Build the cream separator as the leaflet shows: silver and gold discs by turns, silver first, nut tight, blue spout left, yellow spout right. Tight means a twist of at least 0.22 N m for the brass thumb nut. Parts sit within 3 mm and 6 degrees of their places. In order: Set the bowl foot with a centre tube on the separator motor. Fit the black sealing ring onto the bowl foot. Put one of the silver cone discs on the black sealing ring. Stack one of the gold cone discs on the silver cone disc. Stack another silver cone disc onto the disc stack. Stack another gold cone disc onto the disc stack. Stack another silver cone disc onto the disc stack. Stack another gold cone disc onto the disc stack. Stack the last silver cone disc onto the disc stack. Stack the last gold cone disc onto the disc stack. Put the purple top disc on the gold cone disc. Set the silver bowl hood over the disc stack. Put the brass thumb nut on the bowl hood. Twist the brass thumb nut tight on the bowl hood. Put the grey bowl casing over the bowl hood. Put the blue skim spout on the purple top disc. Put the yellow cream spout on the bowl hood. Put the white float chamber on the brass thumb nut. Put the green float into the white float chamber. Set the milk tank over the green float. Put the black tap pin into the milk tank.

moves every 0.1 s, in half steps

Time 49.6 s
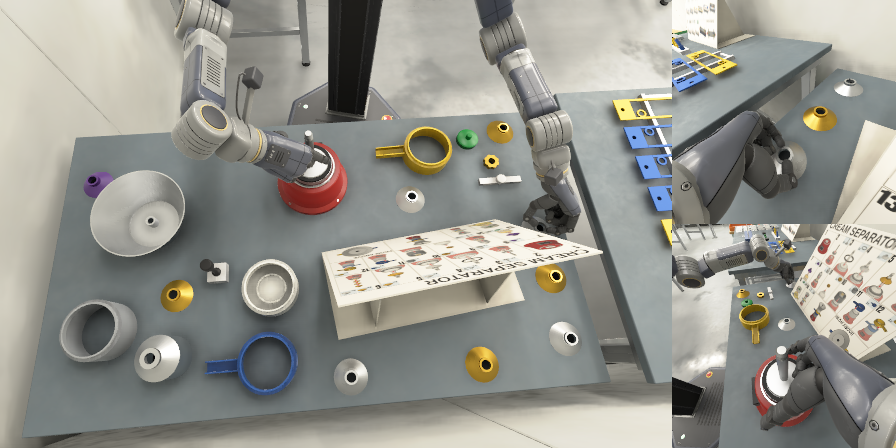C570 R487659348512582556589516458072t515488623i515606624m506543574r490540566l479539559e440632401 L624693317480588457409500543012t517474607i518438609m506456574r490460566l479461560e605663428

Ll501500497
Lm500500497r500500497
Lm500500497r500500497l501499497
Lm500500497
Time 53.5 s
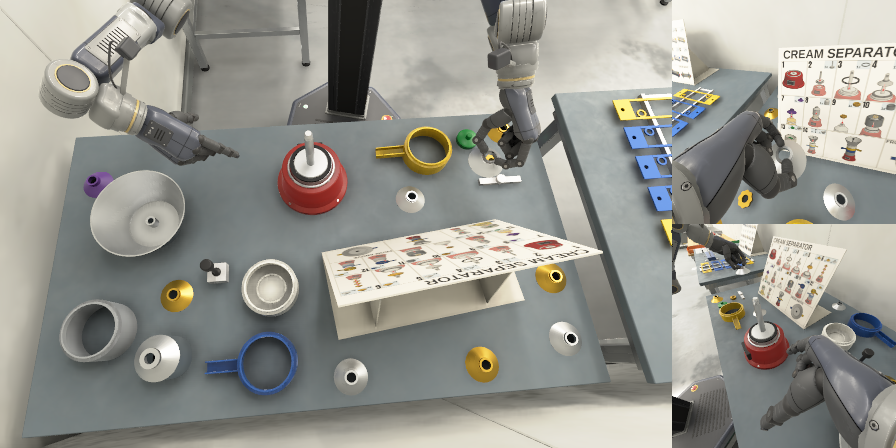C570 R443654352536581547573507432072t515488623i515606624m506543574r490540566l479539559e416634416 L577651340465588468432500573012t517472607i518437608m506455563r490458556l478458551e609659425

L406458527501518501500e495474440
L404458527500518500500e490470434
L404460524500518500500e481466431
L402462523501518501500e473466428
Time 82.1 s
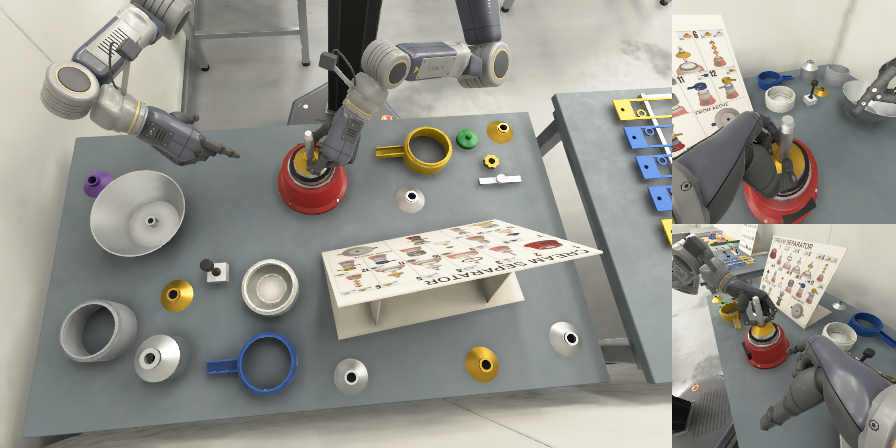C570 R444654352535580548574508433072t515488623i515606624m506543574r490540566l479539559e417635416 L491666347439579506505496600011t518472608i518437609m507455563r490457555l478458550e588658403

L518476502t500501500i500499500
L533458500500502500500t500503500i500497500
L541444507500506500500t499506500i499493500m500500502r500501501l500501501
L542436517500512500500t498512501i498486499m500501506r500503503l501503503e532472488
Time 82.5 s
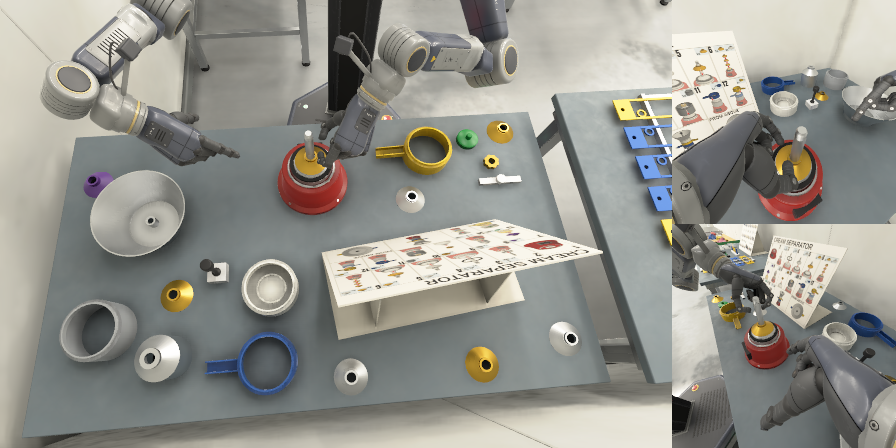C570 R444654352535580548574508433072t515488623i515606624m506543574r490540566l479539559e417635416 L498656348439579508508497600018t517477608i518432609m507455564r490457556l478459551e592655402

L532438541501518501500i498487500r500501505l500501504e532472490
L522442566501524501500t499507500m500500506r500501504l501501503
L511452584500526500500m500500506r500501506l501500505
L503462591500526500500r500501505
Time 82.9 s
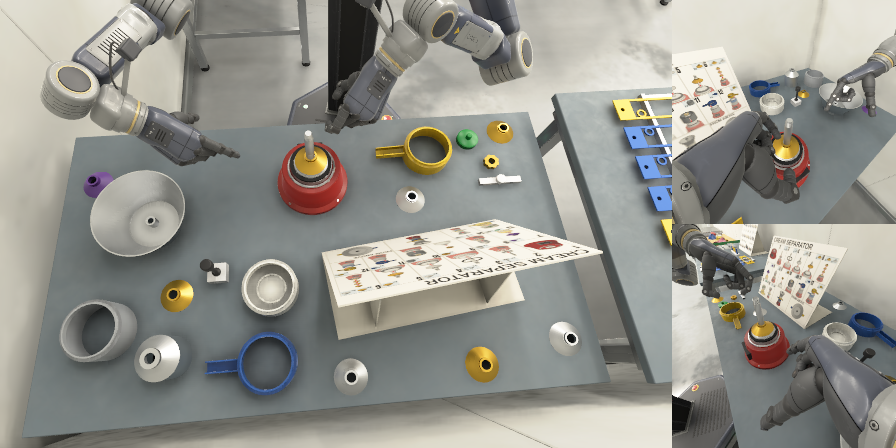C570 R444654352535580548574508433072t515488623i515606624m506543574r490540566l479539559e417635416 L501644364441579518525497597032t516486608i516421609m507456572r490460563l479461557e598651402

L498468593500526500500r500500505l500500504e509490498
L495474590501526499500r500500502e506488492
L496480573501520499500r500500501e502492493
L496486552500514500500e497496494
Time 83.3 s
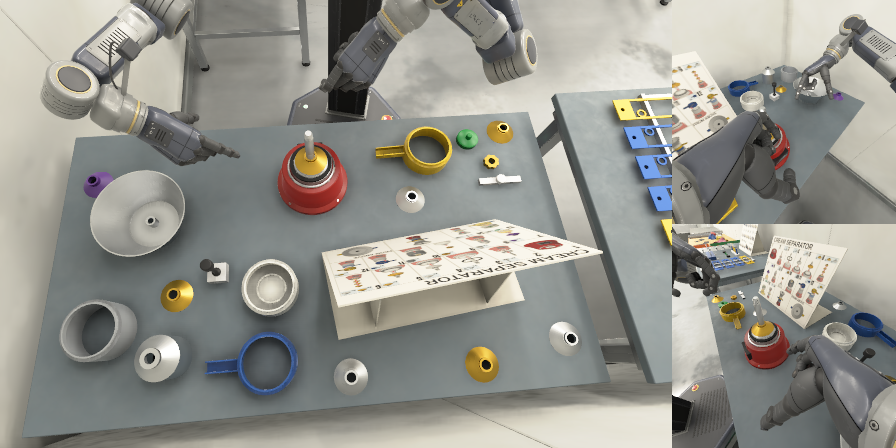C570 R444654352535580548574508433072t515488623i515606624m506543574r490540566l479539559e417634416 L501639381445579527540497591032t516486608i516421609m506456574r490460566l478461559e599650401

L498492528
L499498511
hold
hold
Lm500500501
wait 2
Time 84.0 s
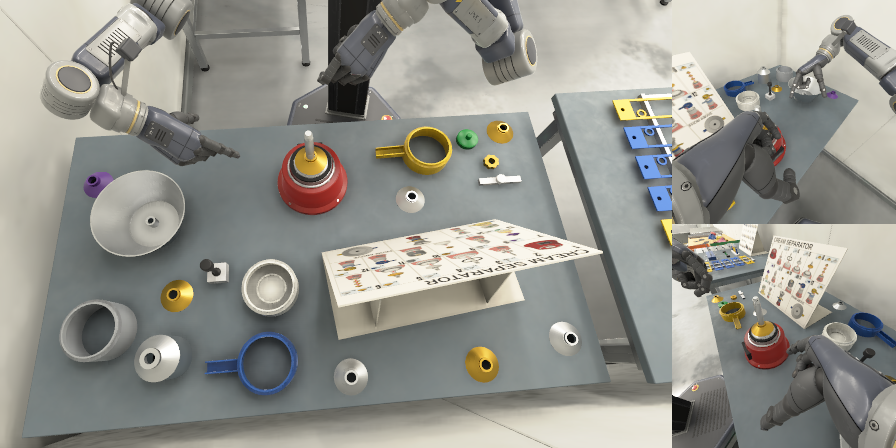C570 R444654352535581548574508433072t515488623i515606624m506543574r490540566l479539559e417635416 L500639383445579528542497591032t516486608i516421609m506456575r490460566l478461559e599649400

hold
L500500503500502500500
hold
L501498501500500500500
L501498501
hold
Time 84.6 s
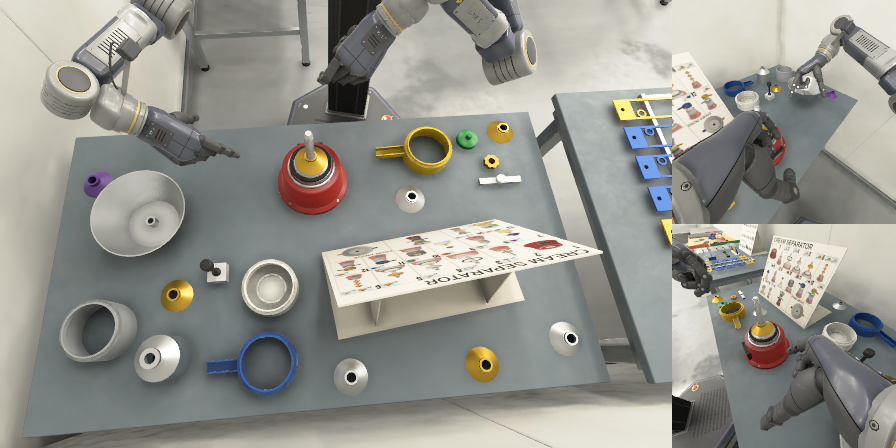C570 R444654352535580548574508433072t515488623i515606624m506543574r490540566l479539559e417635416 L500639383446579529543496590032t516486608i516421609m506456575r490460566l478461559e599649400

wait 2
B501500500
B507502501
B516505503
B525507504
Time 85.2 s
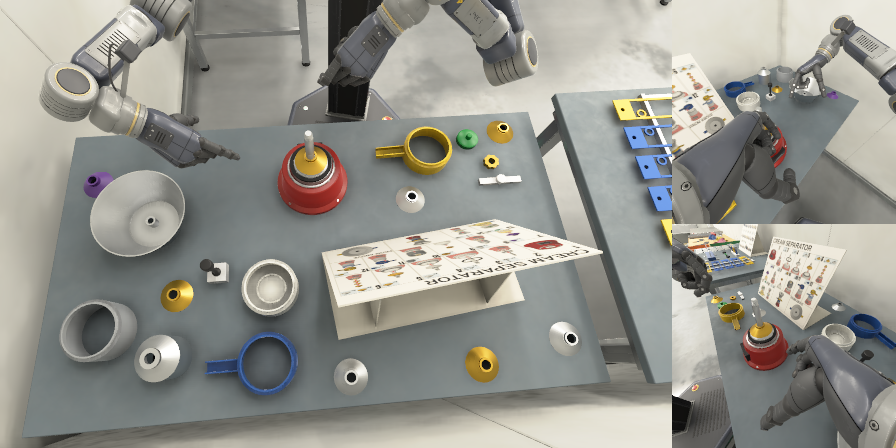C570 R444653350535581547574507433072t515488623i515606624m506543574r490540566l479539559e417634412 L501638381446579528542497591032t516486608i516421609m506456575r490460566l478461559e599649397

B532509505
B540512506
B546513508
B550514508
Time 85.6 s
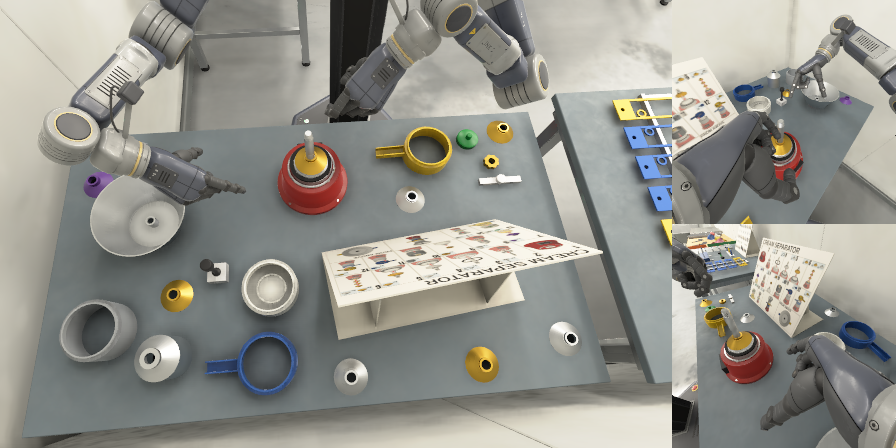C570 R449654330534581548575508434072t515488623i515606624m506543574r490540566l479539559e420634392 L504639362445579528540496591032t516486608i516421609m506456575r490460566l478461559e603649381

B552515509
B553516509
B553516509
B551515508
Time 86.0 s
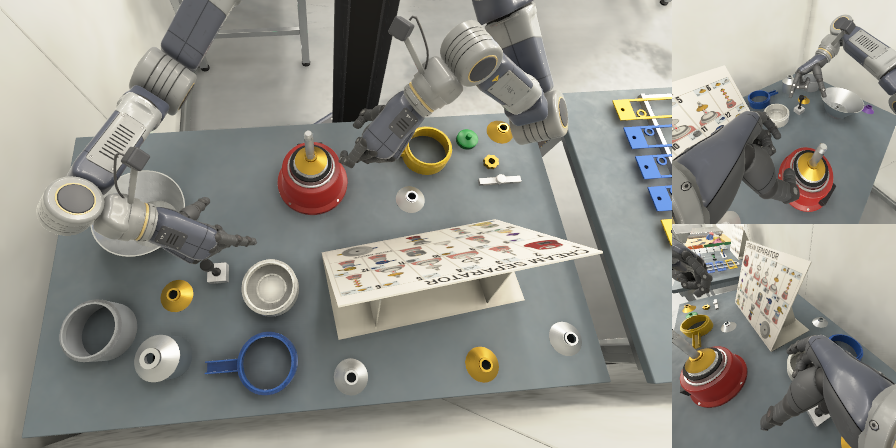C570 R456654304533580549577508436072t515488623i515606624m506543574r490540566l479539559e426635366 L511639338444579526538496592032t516486608i516421609m506456575r490460566l478461559e608649360

B548514508
B543512507
B537510506
B529508504
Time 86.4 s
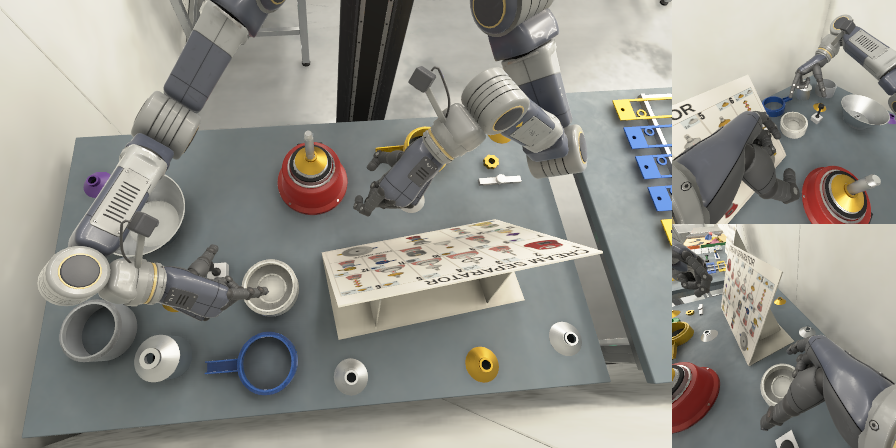C570 R462654282532580550578508438072t515488623i515606624m506543574r490540566l479539559e430635344 L516639317444579525536496593032t516486608i516421609m506456575r490460566l478461559e613649342

B521506503
B512503502
hold
hold
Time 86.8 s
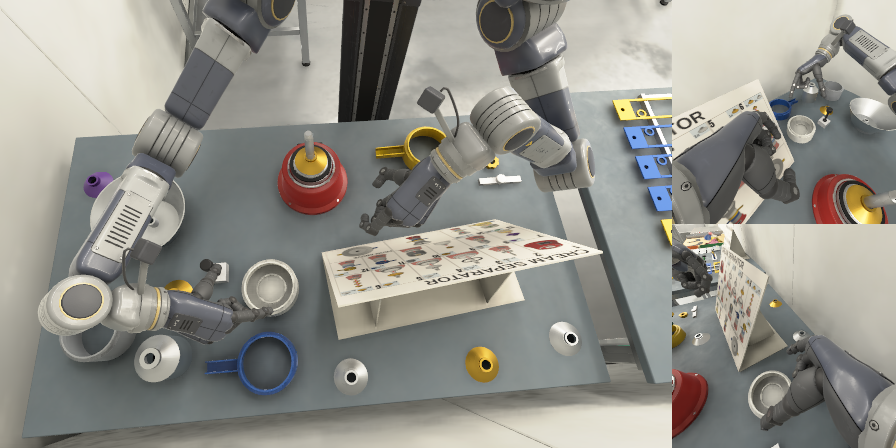C570 R464654276531580550579508439072t515488623i515606624m506543574r490540566l479539559e431635337 L518639311444579525535496593032t516486608i516421609m506456575r490460566l478461559e614649336

B500500500
hold
hold
hold
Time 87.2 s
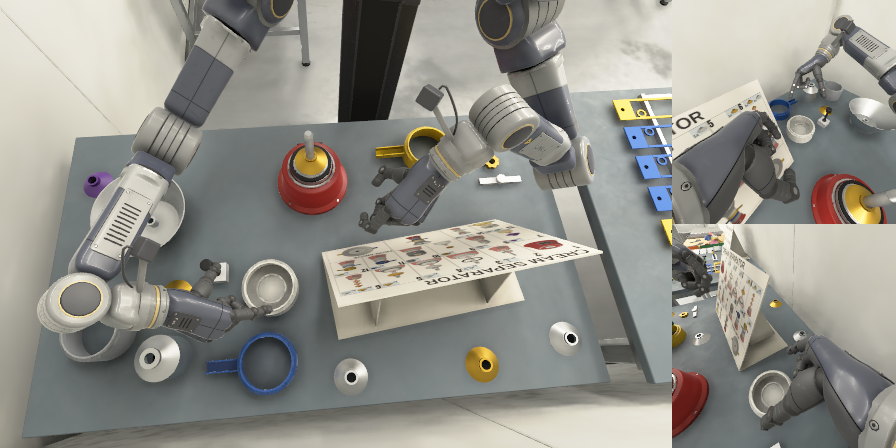C570 R464654276532580550579508439072t515488623i515606624m506543574r490540566l479539559e432635337 L517639311444579524535496593032t516486608i516421609m506456575r490460566l478461559e614649336

hold
hold
hold
hold
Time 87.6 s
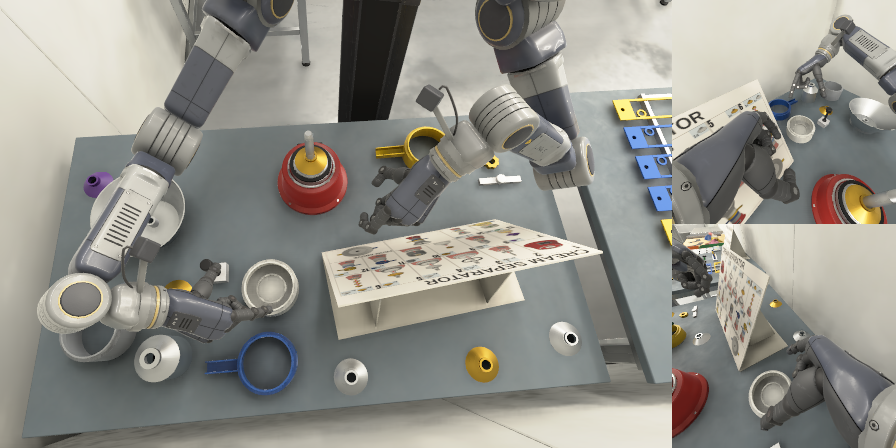C570 R464654276532580550579508439072t515488623i515606624m506543574r490540566l479539559e432635337 L517639311444579524535496593032t516486608i516421609m506456575r490460566l478461559e614649336

hold
hold
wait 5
L515514514499510499500
L530532524497522497500
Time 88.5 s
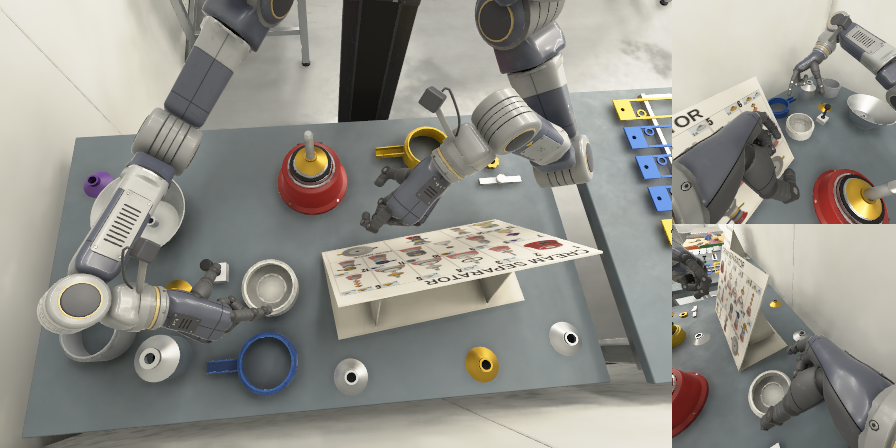C570 R464654276532580550579508439072t515488623i515606624m506543574r490540566l479539559e432635337 L520641313446580527540497591032t516486608i516421609m506456575r490460566l478461559e615651338

L539542532496530496500
L545548538496536496500
L547552538496536496500
L546554537496536496500
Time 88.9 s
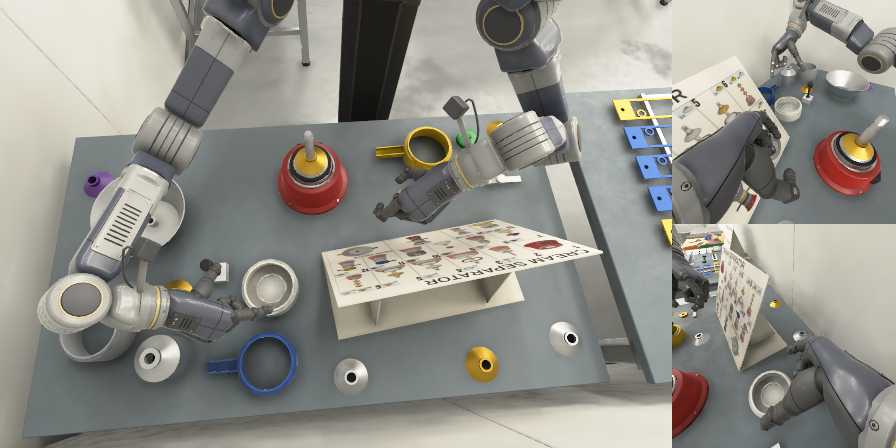C570 R464654276532580550579508439072t515488623i515606624m506543574r490540566l479539559e432635337 L530652321456582537562498578032t516486608i516421609m506456575r490460566l478461559e619659354

L543554536495538494500e511520563
L543554536493538495500e508514557
L543556536495538497500e504514555
L542558538495536497500e501512550
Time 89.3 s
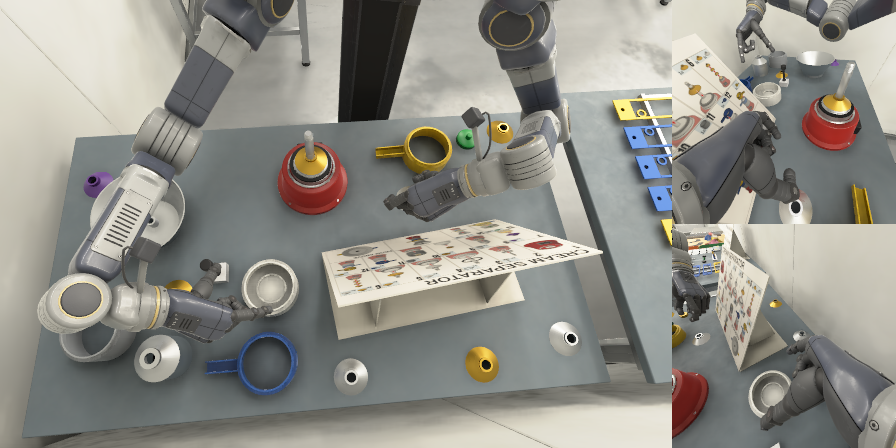C570 R464654276532580550579508439072t515488623i515606624m506543574r490540566l479539559e432634337 L539665329470584544582499558032t516486608i516421609m506456575r490460566l478461559e620663368

L540558536493536498500
L539560532493538498500
L534564529493538498500
L528566526493534498500
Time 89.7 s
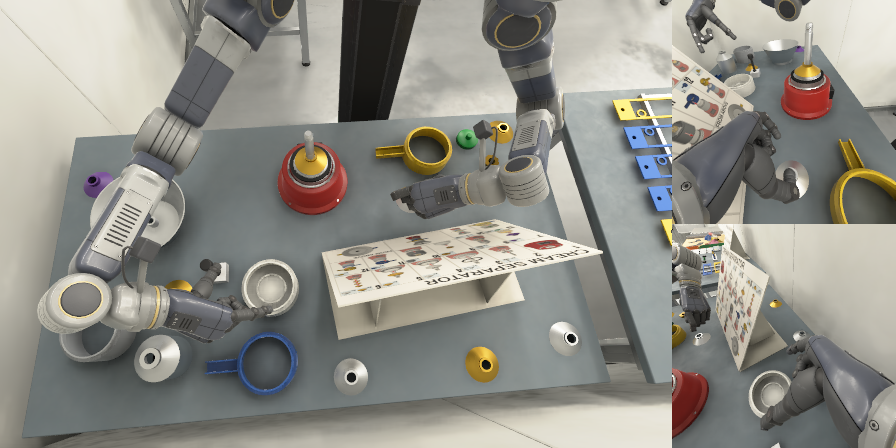C570 R464654276532580550579508439072t515488623i515606624m506543574r490540566l479539559e432635337 L548679336483587546594501533032t516486608i516421609m506456575r490460566l478461559e620665378

L519556518495528497500
L509542510496520498500
L504522504497512500500
L501506501
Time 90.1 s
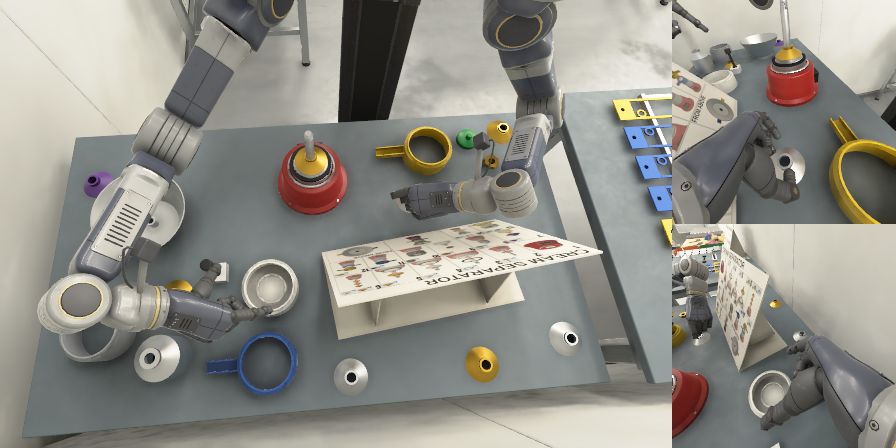C570 R464654276531580550579508439072t515488623i515606624m506543574r490540566l479539559e432635337 L550687338490588546598501521032t516486608i516421609m506456575r490460566l478461559e620665380

hold
hold
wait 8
L500514500499500499500t500497499i500503499
L501530499t500495499i500505499
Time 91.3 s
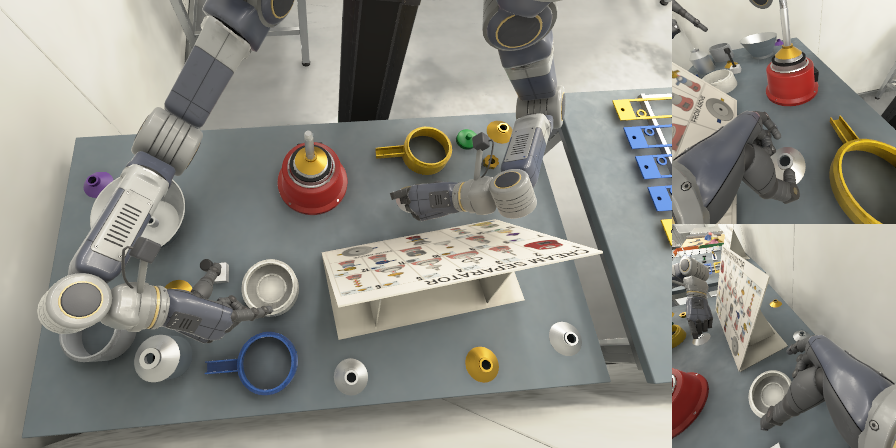C570 R464654276531581550579508439072t515488623i515606624m506543574r490540566l479539559e432635337 L550688338490588546598500521032t516485608i516421609m506456575r490460566l478461559e620665380

L503530500
L501524501t501497499i501505500
Lt501496499i501505500
Li501505500
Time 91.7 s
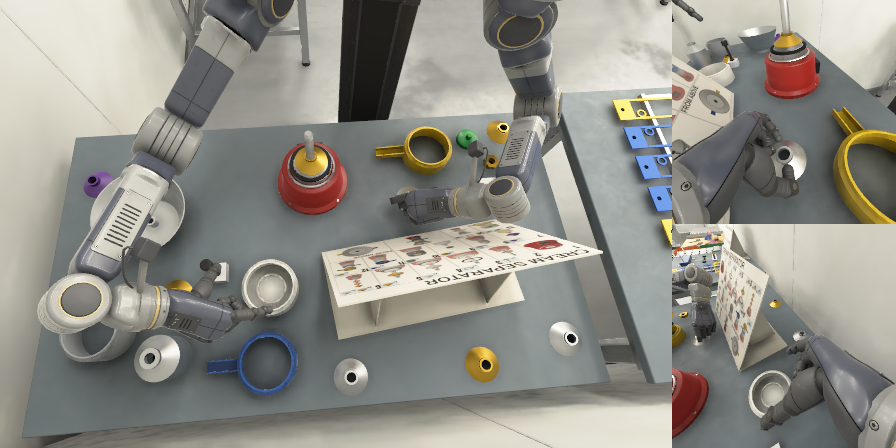C570 R464654276531581550579508439072t515488623i515606624m506543574r490540566l479539559e432635337 L550693338490588546598500521023t517480606i517428608m506456575r490460566l478461559e619665381

Lt500497500i500505500
L501500501i500505500
Lt500498500i500505500
Lt501497500i501505500
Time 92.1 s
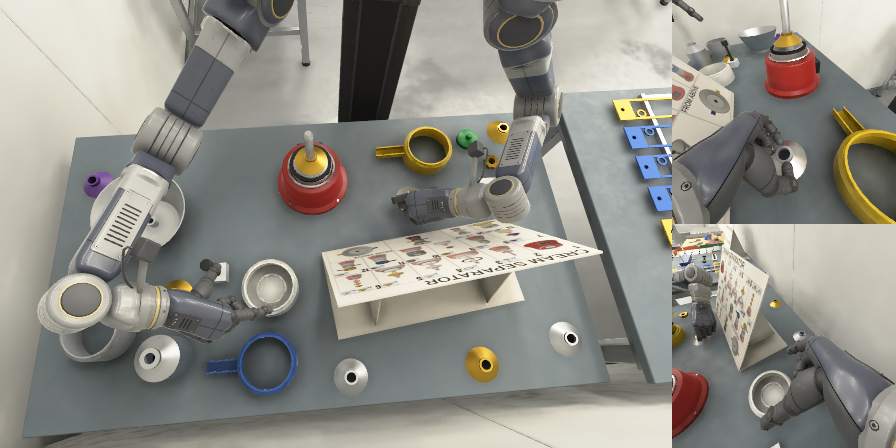C570 R464654276531580550579508439072t515488623i515606624m506543574r490540566l479539559e432635337 L550693337490588546598500521017t517477606i517434608m507456575r490460566l478461559e619665381

Lt501496500i501505500
Lt501496500i501505500
Lt500499500i500501500
L500500503t499498499i500503498m500500499
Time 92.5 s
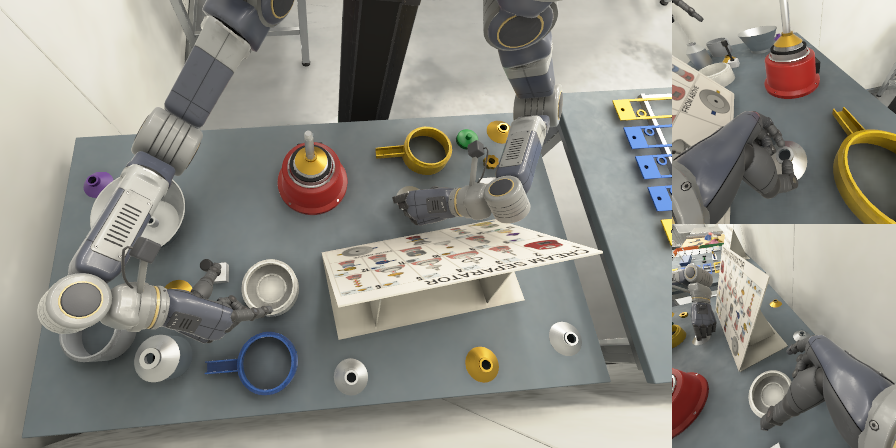C570 R464654276531581550579508439072t515488623i515606624m506543574r490540566l479539559e432635337 L550693337490588546598500521013t518474607i518438609m507456575r490460566l478461559e619665381

Lt500496498i501505497m500500497r500500497l501500497
hold
Lt500495498i501506498m500500497r500500497
Lm500500497r500500497l501500498
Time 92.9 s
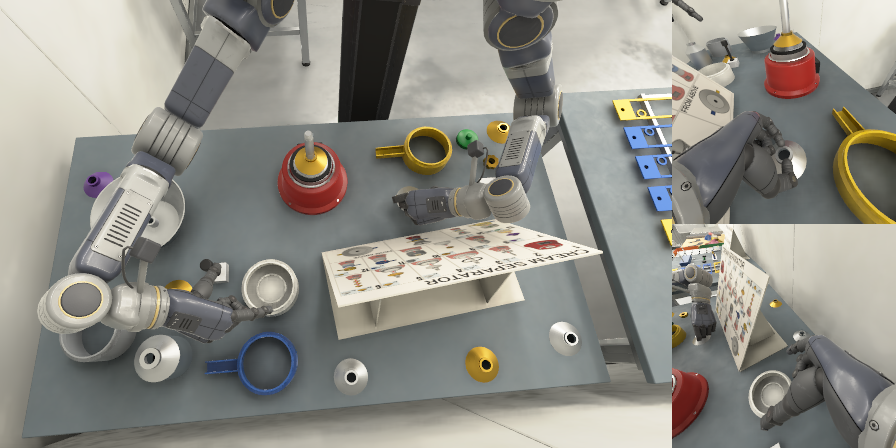C570 R464654276531580550579508439072t515488623i515606624m506543574r490540566l479539559e432635337 L550693338490589546598500521011t518473607i518437608m507456571r490460563l479461557e619665381

Lm500500497l501500498
hold
Li501507497m500500497r500500497l500500498
hold
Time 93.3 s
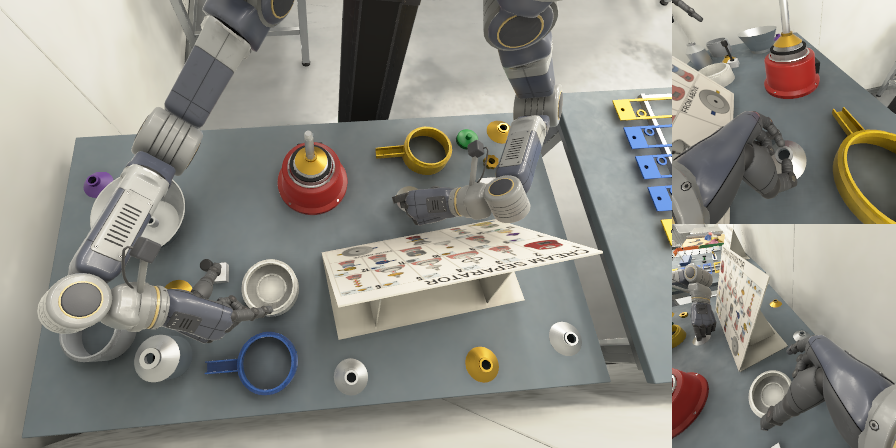C570 R464654276531581550579508439072t515488623i515606624m506543574r490540566l479539559e432635337 L550693338490588546598500521011t517472607i518437609m507456567r490460559l479461554e619665381

Lm500500497r500499497l500500498
hold
Lm500500497l500499499
Lm500499498r499499499l500499499
hold
hold
Lm500499499r500499499l500499499
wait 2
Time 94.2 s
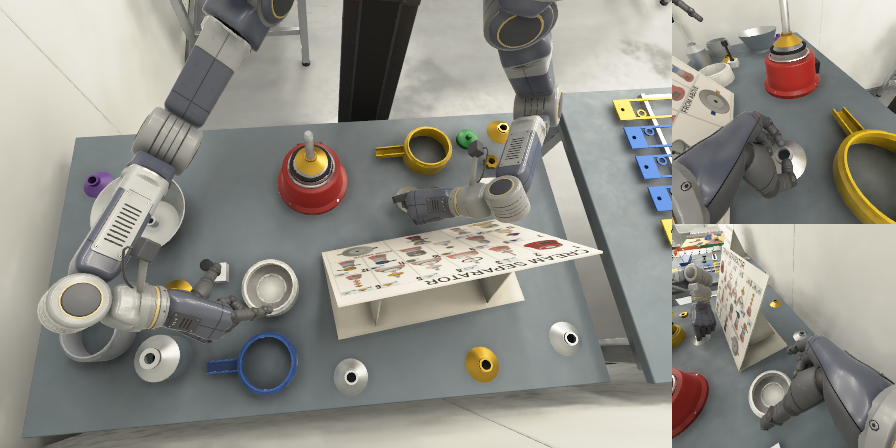C570 R464654276531581550579508439072t515488623i515606624m506543574r490540566l479539559e432635337 L550693338490589546598500521012t517472607i518437609m507454563r490458556l478459551e619665381

hold
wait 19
R473510506497506500500t500508502i499485502 L499468501500498500500
R444524510496512501500t500512501i499482497 L497432503500496500500
R424534511493518501500t500511501i500484495 L488410505499494499500e513488464
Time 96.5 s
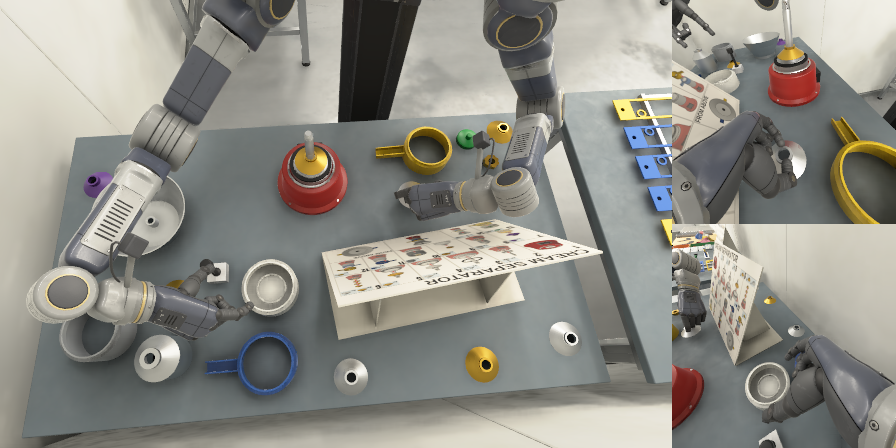C570 R456658276534582546575506434054t515497625i515589623m506543574r490540566l479539559e429636340 L549683338489589545597500523012t517472607i518437609m507454563r490458556l478459551e620665379

R414540512491520502500t500510498i501488484 L477400507500492500500e513484448
R410544513491522502500t500509493i500496492 L464398511501492501500e508482434
R412548512493522504500t500512486i500497492 L454402512501492501500e505478418
R414552512493522504500t501510492i500499501 L443410514500490500500e498470405
